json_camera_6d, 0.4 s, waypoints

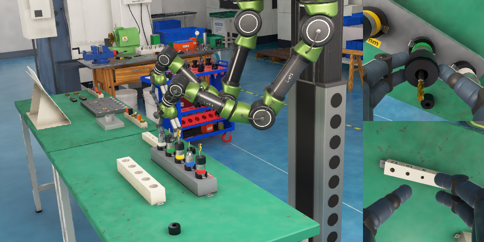R -103 -93 2311, 6 96 29, 72 16 -67, 26, tips 0 -22 145, 12 21 147, -12 21 146. L -52 66 2000, 6 95 29, -78 -13 61, 31, tips 0 24 145, 12 -24 146, -12 -25 146. Base. Camera 781, -6 -95 -29
{"right": {"position": [-0.103, -0.093, 2.311], "rotation": [0.689, -0.249, 0.681, 0.722, 0.159, -0.673], "gripper": 0.026, "thumb": [0.000, -0.022, 0.145], "index": [0.012, 0.021, 0.147], "middle": [-0.012, 0.021, 0.146]}, "left": {"position": [-0.052, 0.066, 2.000], "rotation": [-0.625, 0.266, -0.734, -0.778, -0.135, 0.614], "gripper": 0.031, "thumb": [0.000, 0.024, 0.145], "index": [0.012, -0.024, 0.146], "middle": [-0.012, -0.025, 0.146]}, "base": [0.000, 0.000, 0.000]}

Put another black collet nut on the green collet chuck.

{"right": {"position": [-0.103, -0.093, 2.311], "rotation": [0.689, -0.249, 0.681, 0.722, 0.160, -0.673], "gripper": 0.027, "thumb": [0.000, -0.022, 0.145], "index": [0.012, 0.021, 0.147], "middle": [-0.012, 0.021, 0.146]}, "left": {"position": [-0.051, 0.068, 2.001], "rotation": [-0.626, 0.265, -0.734, -0.778, -0.135, 0.614], "gripper": 0.017, "thumb": [0.000, 0.014, 0.143], "index": [0.012, -0.015, 0.144], "middle": [-0.012, -0.017, 0.144]}, "base": [0.000, 0.000, 0.000]}
